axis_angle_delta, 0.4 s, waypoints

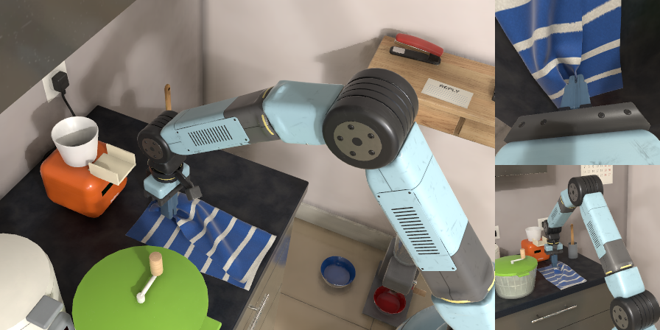R 619 -509 29, 2 1 -100, 83 56 2, 2. Camera 790 291 1024, -28 -64 -72, -93 35 6

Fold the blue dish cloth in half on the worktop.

position: 4.6 3.6 1.2; rotation: -0.03 0.09 1.00 9.1; gripper: 0.2
